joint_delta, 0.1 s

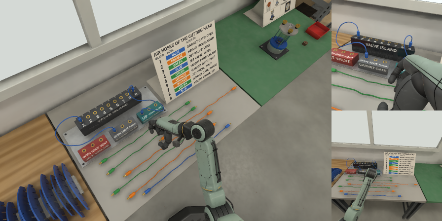R joints 15 18 109 32 -93 4, 640 8 83, -2 46 -89, 100 4 0, 31, tips 22 21 131, 22 91 132, 8 53 90, -13 48 79. Torso joints 614. Base. Camera 384 187 948, 36 -30 -88, -52 -85 7

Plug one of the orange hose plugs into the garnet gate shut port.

R539508460503509451500t500501500i500500500m500499499r500500500 B500500500
